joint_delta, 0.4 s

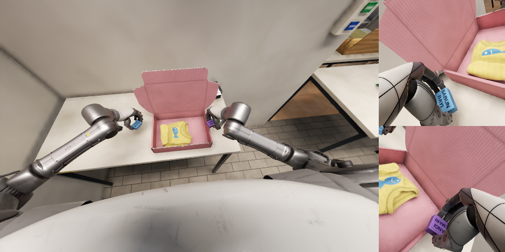R joints 11 43 -43 132 16 -75 41, 486 -182 121, 0 0 -100, 93 36 0, 32, tips 15 26 134, 25 74 135, 7 74 136, -12 73 131. L joints 16 54 -40 122 37 -58 23, 538 243 111, 0 0 -100, -82 57 0, 45, tips 13 -20 134, 25 -81 135, 7 -82 136, -11 -75 131. Torso joints 840. Base. Camera 121 -8 723, 51 -7 -86, -13 -99 0

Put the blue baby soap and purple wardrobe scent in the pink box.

R504385439475360395585486t500513497i499493498m500497499r500497500 L501481492542464453542485t501487499i499508499m500505499r500500500 B500500500
